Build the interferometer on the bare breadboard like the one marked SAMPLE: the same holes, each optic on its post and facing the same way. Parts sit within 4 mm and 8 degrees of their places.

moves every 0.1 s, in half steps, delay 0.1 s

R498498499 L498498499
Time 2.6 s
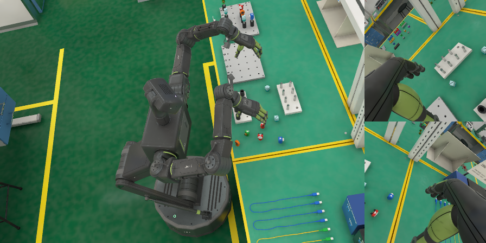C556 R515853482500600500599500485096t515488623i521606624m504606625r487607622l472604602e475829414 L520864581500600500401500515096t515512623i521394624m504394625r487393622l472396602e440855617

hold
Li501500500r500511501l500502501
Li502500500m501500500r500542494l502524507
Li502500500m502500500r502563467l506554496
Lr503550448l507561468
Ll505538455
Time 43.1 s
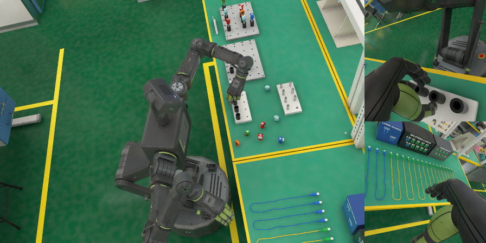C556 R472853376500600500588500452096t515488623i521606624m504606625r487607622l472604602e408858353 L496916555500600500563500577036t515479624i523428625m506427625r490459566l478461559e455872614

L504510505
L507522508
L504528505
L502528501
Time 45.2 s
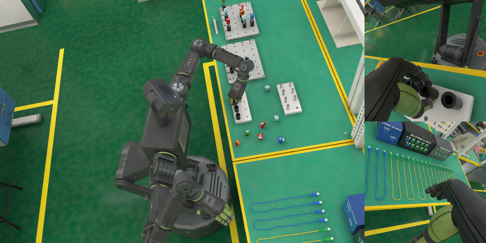C556 R472853376500600500588500452096t515488623i521606624m504606625r487607622l472604602e408857353 L497925556500600500563500577017t515468624i524436625m506437625r491460560l479460554e456874614

Ll500500498
L500490500
L499476502t501487496r499499498l500499499
L504462508500496500500
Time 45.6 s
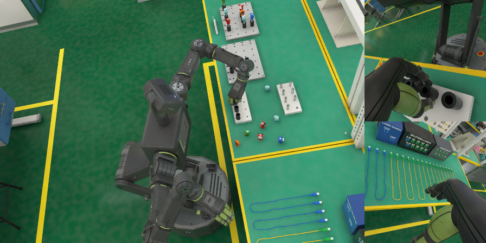C556 R472853376500600500588500452096t515488623i521606624m504606625r487607622l472604602e408858353 L497923556500600500563500577017t515468624i524436625m506437625r491459557l479460552e455873614

L512450521500490500500
L525452543500478500500
L540464567500464500500
L549482583502456501500
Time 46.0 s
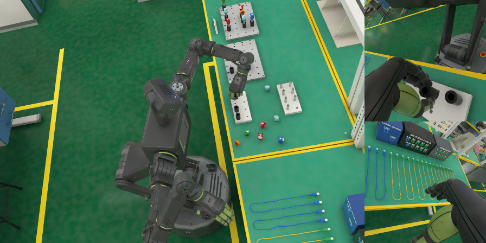C556 R472853376500600500588500452096t515488623i521606624m504606625r487607622l472604602e408858353 L501914563500600500553500585017t515468624i524436625m506437625r490458556l478459551e452872615

L549498588502452501500t501486496r500499500
L552506588500452500500t501484495i498509497m500506498
L553508586500452500500t501482494i498510497m500507497
L555508585501452498500t502481493i498511496m500508497
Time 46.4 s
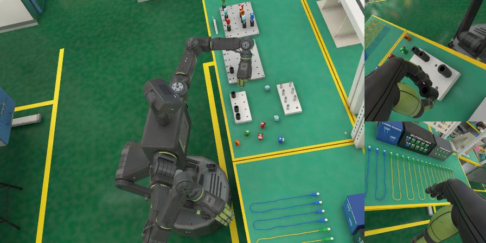C556 R472853376500600500588500452096t515488623i521606624m504606625r487607622l472604602e408858353 L513913582500600499520501598017t515468624i523436625m506437625r490457556l478459551e449872616

L554504582503452500500
L554504582503452500500
Re502500501 L556506583501452498500e520494493
L554508579501456498500
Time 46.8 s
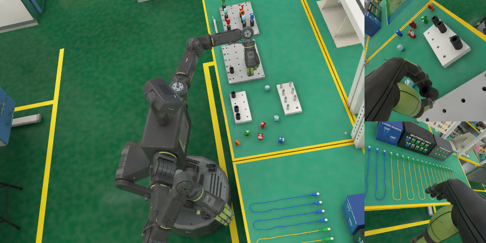C556 R472853376500600500588500452096t515488623i521606624m504606625r487607622l472604602e408858353 L524915601499600499483501598016t515467624i523436625m506437625r490457556l478459551e452872615

L548510573503458500500
L537518557503466500500
L523520537501480498500
L511514518501490498500
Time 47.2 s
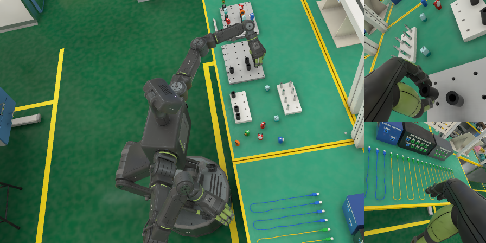C556 R472853376500600500588500452096t515488623i521606624m504606625r487607622l472604602e408858353 L533917615499600499457500590016t515467624i523436625m506437625r490457556l478459551e457872613

L504506505t502485495i499510497m500506497
Lt501489497i499508498m500505499r500499499
hold
Lm500505498
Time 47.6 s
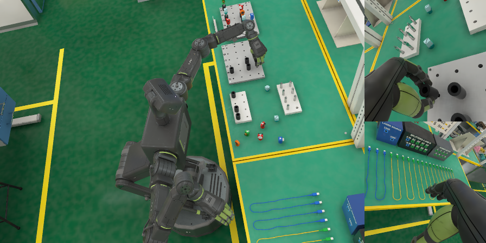C556 R472853376500600500588500452096t515488623i521606624m504606625r487607622l472604602e408858353 L534920617500600499453500589017t515468624i524436625m506437625r490457556l478459551e458872613

Lt501488496
hold
L500496497
hold
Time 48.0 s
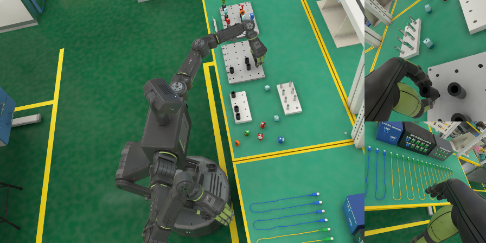C556 R472853376500600500588500452096t515488623i521606624m504606625r487607622l472604602e408858353 L534920617500600500454500589017t515468624i524436625m506437625r490457556l478459551e458872613

hold
hold
L500504497
L498510496
L497516498
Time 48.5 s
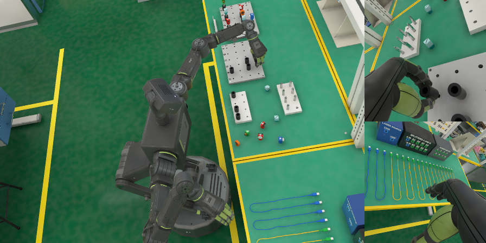C556 R472853376500600500588500452096t515488623i521606624m504606625r487607622l472604602e408858353 L534920617500600500454500589017t515468624i524436625m506437625r490457556l478459551e458873613

L498516499
L498510499
hold
hold
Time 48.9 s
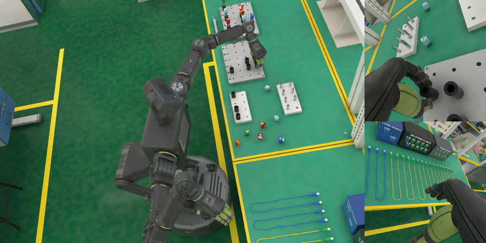C556 R472853376500600500588500452096t515488623i521606624m504606625r487607622l472604602e408858353 L534923617500600500454500589017t515468624i524436625m506437625r490457556l478459551e457873613

hold
L500504500
L500510500
hold
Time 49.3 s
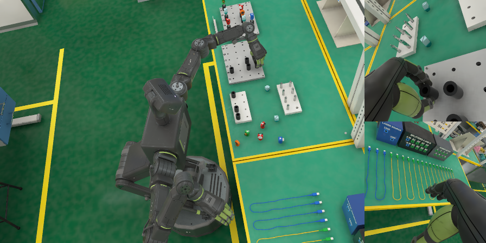C556 R472853376500600500588500452096t515488623i521606624m504606625r487607622l472604602e408858353 L534924617500600500454500589017t515468624i524436625m506437625r490457556l478459551e457873613

hold
L500500500t502485495i499509497
Lt502487497i499508498m500504499
Lt502490497i499506498m500503499
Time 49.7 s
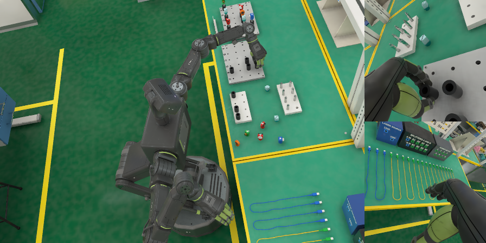C556 R472853376500600500588500452096t515488623i521606624m504606625r487607622l472604602e408858353 L534925617500600500454500589017t515468624i524436625m506437625r490457556l478459551e458873613

Lt500497500i499502500m500501500
Lt500501500i500499500m500499500
Lt500503500i500497500m500497500
Lt500505500i500495500m500495500
Lt500509500i500492500m500491500r500502503l500501502
Lt500507500i500494500m500494500r500501503l500502505
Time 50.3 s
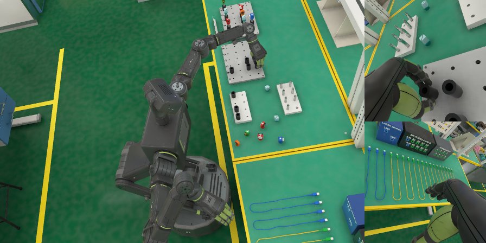C556 R472853376500600500588500452096t515488623i521606624m504606625r487607622l472604602e408858353 L534925617500600500454500589026t515473624i524432625m507433625r490457556l478459551e458874613

Li500497500r500502506l500501504
Lr500501503
Ll500500502
L500494500r500500502
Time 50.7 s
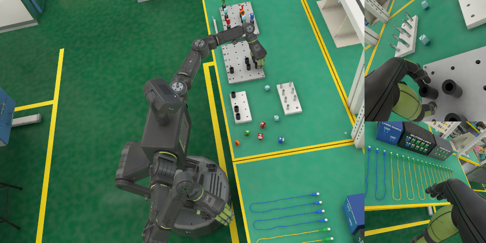C556 R472853376500600500588500452096t515488623i521606624m504606625r487607622l472604602e408858353 L534925617500600500454500589036t515479624i524427625m507428625r490459561l478460556e458873613

L500478500
L496460495r500500502l501500502
L483446475r500500502
L467442456r500500502
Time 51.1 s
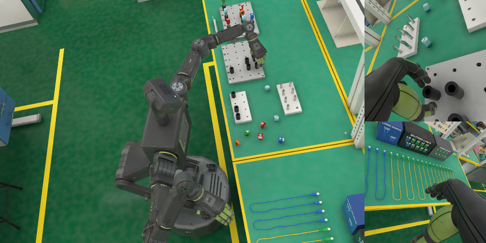C556 R472853376500600500588500452096t515488623i521606624m504606625r487607622l472604602e408858353 L533919616500600500453500589036t515479624i524427625m507428625r490459563l478460558e455872614

L455456440l500500501
L446476428r500501501
L441490425r500501501l500501501
L440498423
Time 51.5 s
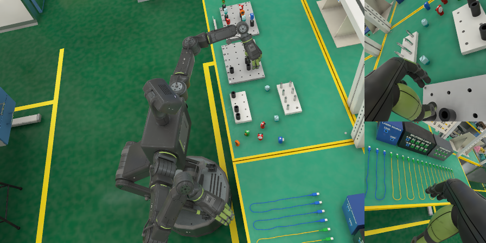C556 R472853376500600500588500452096t515488623i521606624m504606625r487607622l472604602e408858353 L523911603500600500454500589036t515479624i524427625m507428625r490460565l478460559e440870618

L441502422e437498508
L441502422e445502507
L441500422e449502502
L442502423
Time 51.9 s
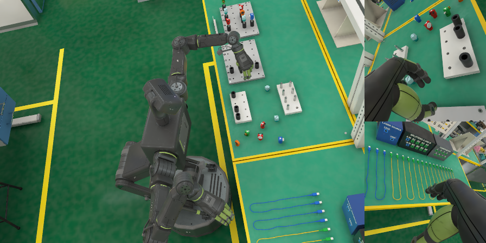C556 R472853376500600500588500452096t515488623i521606624m504606625r487607622l472604602e408858353 L509912585500600500453500589036t515479624i524427625m507428625r490460566l478461560e427870619

L444506427499498502500
L450508436
L463514456
L479520475
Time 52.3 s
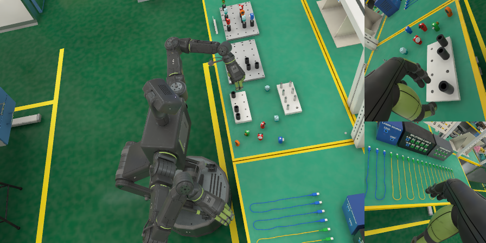C556 R472853376500600500588500452096t515488623i521606624m504606625r487607622l472604602e408858353 L498913570500600500453500588036t515479624i524427625m507428625r490460566l478461560e419869619

L493514490
L500504497
hold
hold
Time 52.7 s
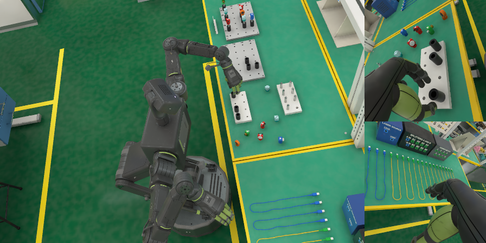C556 R472853376500600500588500452096t515488623i521606624m504606625r487607622l472604602e408858353 L496916568500600500453500588036t515479624i524427625m507428625r490460566l478461560e418869619

hold
hold
L503500500
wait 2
L502500501
hold
L501502498
L501512498
L498522499500502500500
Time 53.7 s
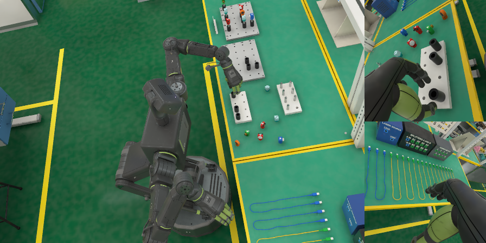C556 R472853376500600500588500452096t515488623i521606624m504606625r487607622l472604602e408858353 L496916568500600500453500588036t515479624i524427625m507428625r490460566l478461560e418869619

L498528499
L501528498
L501526498
L501520498
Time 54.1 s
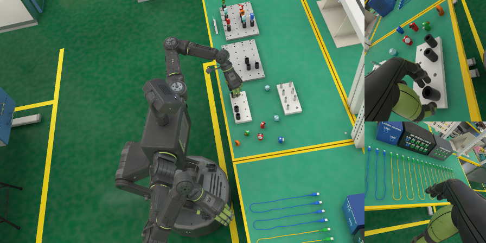C556 R472853376500600500588500452096t515488623i521606624m504606625r487607622l472604602e408858353 L495923568500600500453500588036t515479624i524427625m507428625r490460566l478461560e419868619

L503510500
hold
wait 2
Lt500489500i500512500m500511500
hold
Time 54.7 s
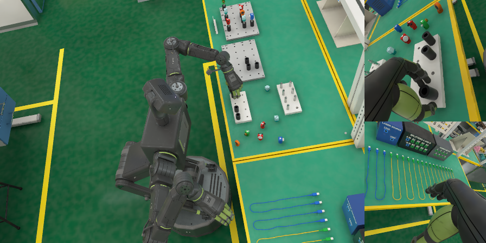C556 R472853376500600500588500452096t515488623i521606624m504606625r487607622l472604602e408858353 L496925568500600500453500589035t515478624i524428625m507428625r490460566l478461560e419868619

Lt500498500i500501500m500501500
Lt501492498i499503499m499503499r500500499l501499499
L500500500t502484495i499507497m499507497r500500497l501500497
Lt502479493i499511496m499511496l501500497
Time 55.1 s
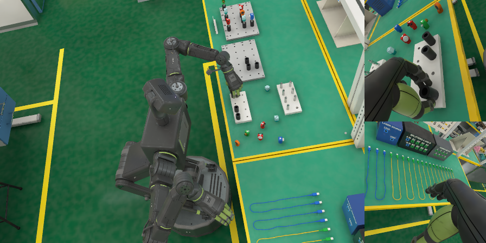C556 R472853376500600500588500452096t515488623i521606624m504606625r487607622l472604602e408858353 L496925568500600500453500588019t515469624i523435625m506436625r490460565l479461559e419868619

Lt502482494i499511497r500500497l501500497
Lm500508497r500500497l501500497
Lr500500497
Lr500500497l500500498
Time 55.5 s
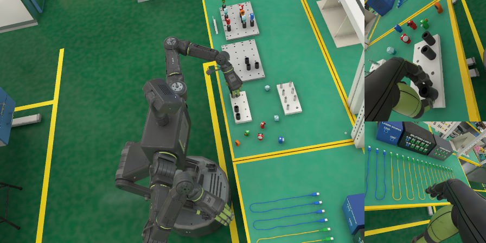C556 R472853376500600500588500452096t515488623i521606624m504606625r487607622l472604602e408858353 L496925568500600500453500588015t515468623i524437625m506437624r490460561l480461555e419868619

Lr500500497l500500498
hold
Lr499499498l500499498
L501490498
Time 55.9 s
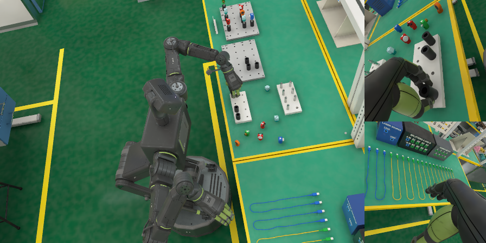C556 R472853376500600500588500452096t515488623i521606624m504606625r487607622l472604602e408858353 L496925568500600500453500588015t515468623i524437625m506437624r490460558l479460553e419868619

L501476498
L501458508r500498499l500499499
L501444526e487512501
L501446553e484512498
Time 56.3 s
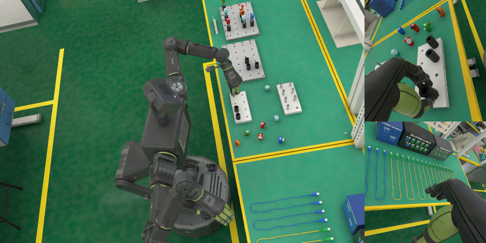C556 R472853376500600500588500452096t515488623i521606624m504606625r487607622l472604602e408858353 L496918570500600500454500589015t515468623i524437625m506437624r490459557l478459551e418868619

L501458583
L501474600
L498488605
L496494604
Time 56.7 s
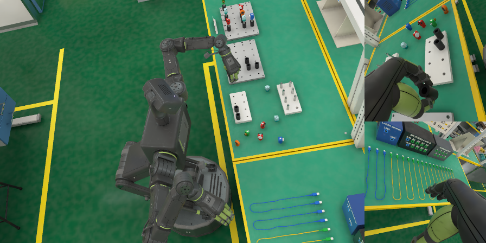C556 R472853376500600500588500452096t515488623i521606624m504606625r487607622l472604602e408858353 L495910591500600499453501588015t515468623i525437625m506437624r490458556l478459551e413870618

L498494605
L502494606
L502494608
L501496607
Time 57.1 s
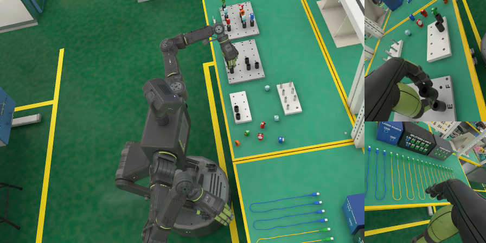C556 R472853376500600500588500452096t515488623i521606624m504606625r487607622l472604602e408858353 L494909615500600499453501588015t515468623i525437625m506437624r490458556l478459551e416869619

L499504603
L498520590
L501540570
L501550546
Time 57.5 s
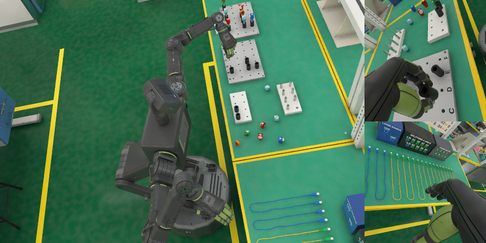C556 R472853376500600500588500452096t515488623i521606624m504606625r487607622l472604602e408858353 L493913635500600499453501588015t515468623i525437625m506437624r490458556l478459551e424869619

L502544521
L501528506
hold
L501500498
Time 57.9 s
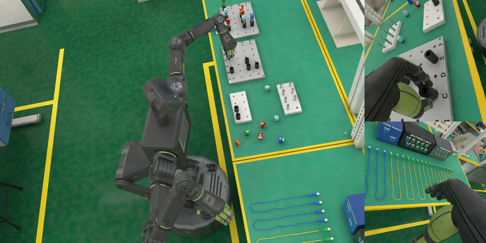C556 R472853376500600500588500452096t515488623i521606624m504606625r487607622l472604602e408858353 L493920638500600499453500589015t515468623i525437625m506437624r490458556l478459551e426870619

hold
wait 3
L502496497
hold
Lt501483494i497510496r500499499l500499500
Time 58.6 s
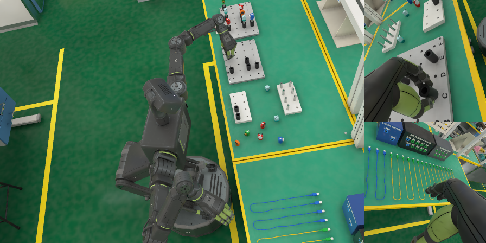C556 R472853376500600500588500452096t515488623i521606624m504606625r487607622l472604602e408857353 L493920638500600500453500589015t515468623i525437625m506437624r490458556l478459551e426870619

hold
hold
L503502500
L506508499
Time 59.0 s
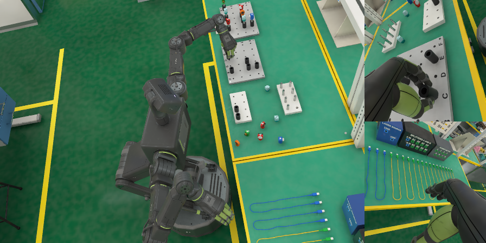C556 R472853376500600500588500452096t515488623i521606624m504606625r487607622l472604602e408857353 L494920638500600500453500588016t515468623i523437625m505437624r490457556l478458551e426870619

L504512498
L501514498
L501508498
hold
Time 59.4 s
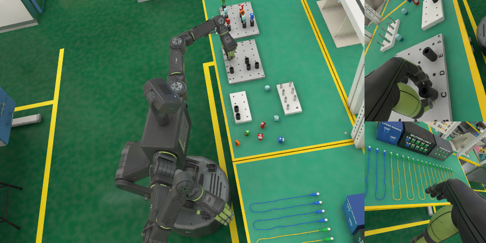C556 R472853376500600500588500452096t515488623i521606624m504606625r487607622l472604602e408857353 L494923638500600500453500589016t515468623i523437625m505437624r490457556l478458551e426870619

hold
L501504498
L501510498
hold
hold
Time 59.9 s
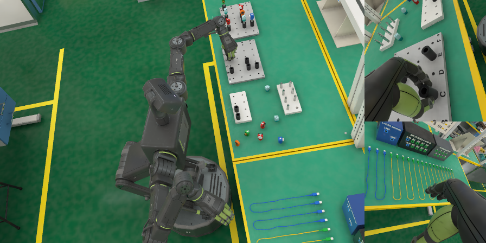C556 R472853376500600500588500452096t515488623i521606624m504606625r487607622l472604602e408857353 L494925638500600500453500588016t515468623i523437625m505437624r490457556l478458551e427870619

hold
Lt501491498i499505499m500504499
L503500500t499500500i500501500m500501500
Lt500502500i500498500m500498500
Lt500504500i500496500m500496500
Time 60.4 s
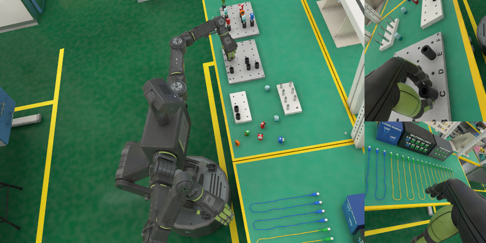C556 R472853376500600500588500452096t515488623i521606624m504606625r487607622l472604602e408857353 L494925638500600500453500589018t514470624i524436625m505437625r490457556l478458551e427870619

L501500498t500508500i500492500m500491500r500501502l500501501
Lt500508500i500491500m501491500r500503503l501502505
Li500495500m501495500r500502506l500501503
Lr500501504l501502504
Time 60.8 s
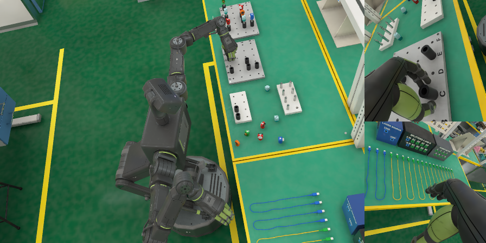C556 R472853376500600500588500452096t515488623i521606624m504606625r487607622l472604602e408858353 L494925638500600500453500589036t514478624i524427625m506427625r490460559l478460554e427870619

L501486498t501501501l501502503
L502466497r500500502e494506501
L504444488500502500500r500500502l500500502
L504426471500508500500r500500502
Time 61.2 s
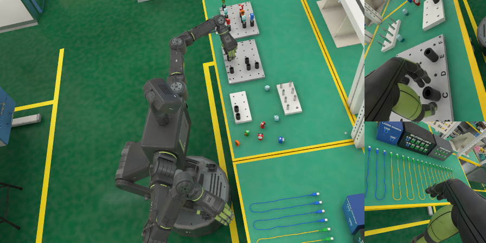C556 R472853376500600500588500452096t515488623i521606624m504606625r487607622l472604602e408858353 L494918637500600500454500589037t515479625i524427625m506428625r490460563l479462557e426871619

L505430446500516500500r500500502l500500502
L505450422500524500500r500500502
L505474405500530500500r500500502l500500501
L502494395499532502500
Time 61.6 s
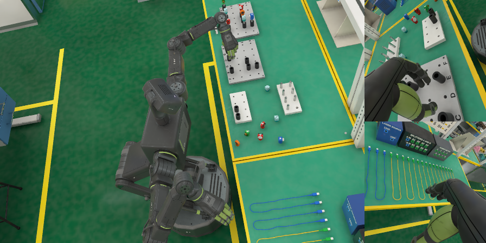C556 R472853376500600500588500452096t515488623i521606624m504606625r487607622l472604602e408858353 L495907622501600500470500595036t515479625i524427625m506428625r490460565l479462559e424870619

L504504394499532502500
L505506395499532502500
L507506396500532500500
L507504396498532499500
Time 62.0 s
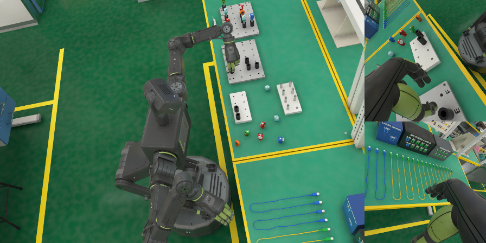C556 R472853376500600500588500452096t515488623i521606624m504606625r487607622l472604602e408858353 L496908599500600501494499600036t515479625i524427625m506428625r490460566l478461559e426870619

L505502395497534500500
L507502396497532500500
L507502396499532502500
L506504398500532500500
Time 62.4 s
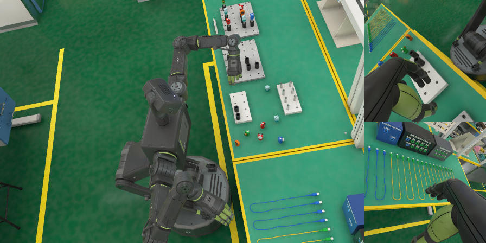C556 R472853376500600500588500452096t515488623i521606624m504606625r487607622l472604602e408858353 L497909576500600500519500598036t515479625i524427625m506428625r490460566l478461559e436870619

L506506398498532499500
L506508398497532500500
L506508398499532502500
Re500500500 L504506399500532500500e584500470
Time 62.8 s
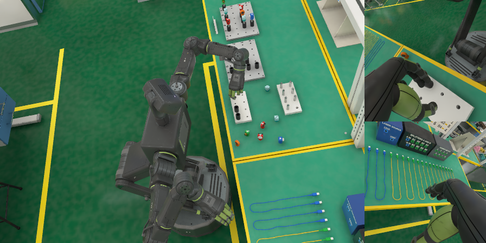C556 R472853376500600500588500452096t515488623i521606624m504606625r487607622l472604602e408858353 L498911553500600500543500590036t515479625i524427625m506428625r490460566l478461559e453871615

L504508404498530499500e583498464
L503510411498528499500e578500461
L500516428500522500500
L501518454500514500500
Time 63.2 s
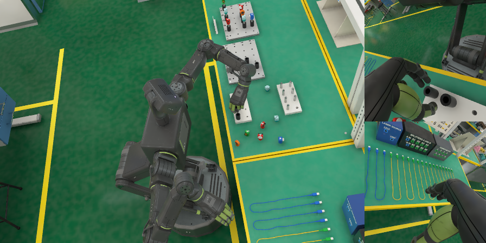C556 R472853376500600500588500452096t515488623i521606624m504606625r487607622l472604602e408858353 L499914534500600501561499579036t515479625i524427625m506428625r490460566l478461559e470871607

L501516478497508500500
L500508493
hold
hold
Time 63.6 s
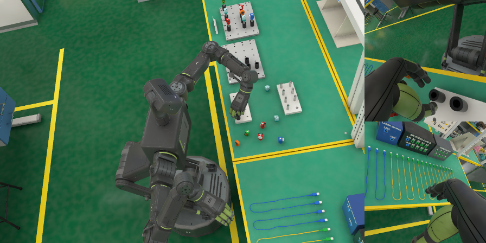C556 R472853376500600500588500452096t515488623i521606624m504606625r487607622l472604602e408858353 L499916531500600500564500577036t515479625i524427625m506428625r490460566l478461559e472872605

hold
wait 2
L499498504
hold
hold
